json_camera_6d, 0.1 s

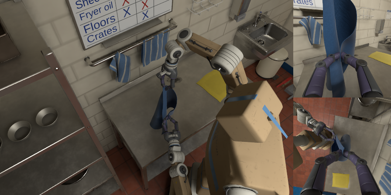R 99 -52 1155, -9 67 73, -66 -59 46, 0, tips 0 -5 146, 0 5 147. L 130 119 1295, -11 -83 55, 99 -9 6, 0, tips 0 2 146, 0 -8 147. Camera 2299, -3 -56 -83
{"right": {"position": [0.099, -0.052, 1.155], "rotation": [-0.743, 0.443, -0.502, -0.663, -0.590, 0.460], "gripper": 0.000, "thumb": [0.000, -0.005, 0.146], "index": [0.000, 0.005, 0.147]}, "left": {"position": [0.130, 0.119, 1.295], "rotation": [0.003, -0.551, -0.835, 0.994, -0.090, 0.062], "gripper": 0.000, "thumb": [0.000, 0.002, 0.146], "index": [0.000, -0.008, 0.147]}}

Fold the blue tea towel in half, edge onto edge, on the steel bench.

{"right": {"position": [0.106, -0.056, 1.160], "rotation": [-0.831, 0.358, -0.426, -0.550, -0.645, 0.530], "gripper": 0.000, "thumb": [0.000, 0.022, 0.128], "index": [0.000, -0.034, 0.118]}, "left": {"position": [0.130, 0.120, 1.283], "rotation": [0.012, -0.580, -0.815, 0.997, -0.059, 0.056], "gripper": 0.000, "thumb": [0.000, -0.026, 0.127], "index": [0.000, 0.032, 0.118]}}
